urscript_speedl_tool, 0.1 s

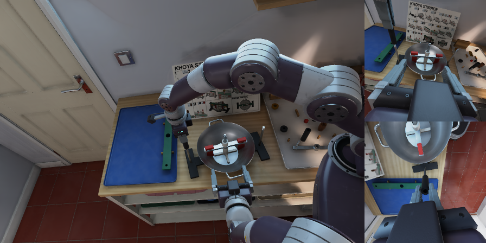R -119 687 428, -1 100 0, 19 0 -98, 21. L 35 709 281, -5 40 92, 100 0 5, 94. Base. Camera 937, -14 80 58, 98 18 0

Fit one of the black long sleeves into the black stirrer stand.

speedl(in_tool([0.000, 0.000, 0.000, 0.00, 0.00, 0.00]), a=5) # right
rq_move(255) # right
speedl(in_tool([0.000, 0.000, 0.000, 0.00, 0.00, 0.00]), a=5) # left
rq_move(0) # left
set_base([0.000, 0.000, 0.00])
